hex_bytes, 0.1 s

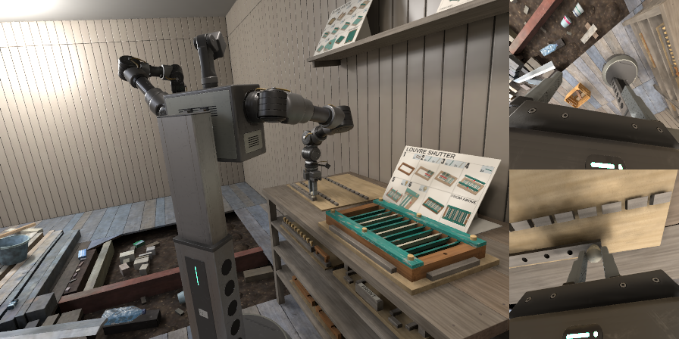R 257 505 1443, 0 100 0, 30 0 -95, 27. L -421 93 1674, 0 100 0, 83 0 -55, 110. Base. Camera 560, -3 24 97, 99 11 0

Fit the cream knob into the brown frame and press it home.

7FF7FF753800800800FF8800800800800800800000800800800
